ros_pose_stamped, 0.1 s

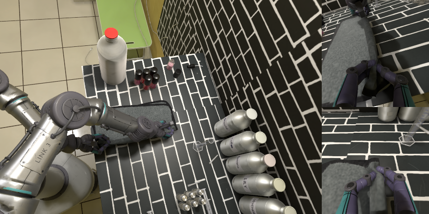R 435 -367 821, 52 -50 -69, -66 -75 5, 0, tips 0 -3 93, 8 7 96, -8 8 96. L 271 -209 821, 52 -62 -59, -85 -47 -25, 0, tips 0 6 93, 8 -4 95, -8 -5 95. Camera 192 -315 1545, 38 3 -92, 51 -84 19
right_pose: {position: {x: 0.4348, y: -0.3675, z: 0.8211}, orientation: {x: 0.864, y: -0.313, z: 0.360, w: 0.159}}
right_gripper: {position: 0.0000}
right_thumb: {thumb_x: 0.0000, thumb_y: -0.0029, thumb_z: 0.0926}
right_index: {index_x: 0.0076, index_y: 0.0069, index_z: 0.0963}
right_middle: {middle_x: -0.0076, middle_y: 0.0083, middle_z: 0.0964}
left_pose: {position: {x: 0.2714, y: -0.2088, z: 0.8206}, orientation: {x: 0.739, y: -0.498, z: 0.436, w: 0.124}}
left_gripper: {position: 0.0000}
left_thumb: {thumb_x: 0.0000, thumb_y: 0.0057, thumb_z: 0.0933}
left_index: {index_x: 0.0076, index_y: -0.0043, index_z: 0.0948}
left_middle: {middle_x: -0.0076, middle_y: -0.0048, middle_z: 0.0948}

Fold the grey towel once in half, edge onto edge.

right_pose: {position: {x: 0.4352, y: -0.3676, z: 0.8210}, orientation: {x: 0.865, y: -0.312, z: 0.360, w: 0.159}}
right_thumb: {thumb_x: 0.0000, thumb_y: 0.0090, thumb_z: 0.0855}
right_index: {index_x: 0.0076, index_y: -0.0067, index_z: 0.0893}
right_middle: {middle_x: -0.0076, middle_y: -0.0052, middle_z: 0.0900}
left_pose: {position: {x: 0.2710, y: -0.2097, z: 0.8203}, orientation: {x: 0.739, y: -0.499, z: 0.436, w: 0.124}}
left_thumb: {thumb_x: 0.0000, thumb_y: -0.0223, thumb_z: 0.0651}
left_index: {index_x: 0.0076, index_y: 0.0201, index_z: 0.0762}
left_middle: {middle_x: -0.0076, middle_y: 0.0200, middle_z: 0.0765}
